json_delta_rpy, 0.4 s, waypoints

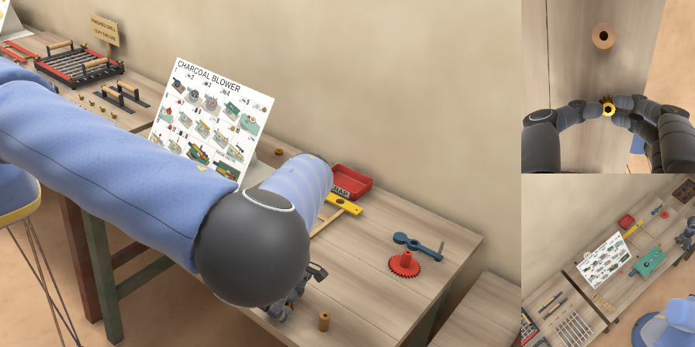R 511 -551 9, 0 0 -100, -98 -20 0, 12, tips 0 -18 157, 15 16 160, -15 16 160. Base. Camera -59 -1086 889, 55 62 -56, 76 -65 4

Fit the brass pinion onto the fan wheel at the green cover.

{"arm": {"position": {"x": -0.1, "y": -0.1, "z": 0.3}, "rotation": {"roll": 0.0, "pitch": -0.1, "yaw": 0.0}, "grip": 0.00, "thumb": {"thumb_x": 0.0, "thumb_y": 13.2, "thumb_z": -6.9}, "index": {"index_x": 0.0, "index_y": -15.0, "index_z": -8.2}, "middle": {"middle_x": 0.0, "middle_y": -13.5, "middle_z": -7.4}}}
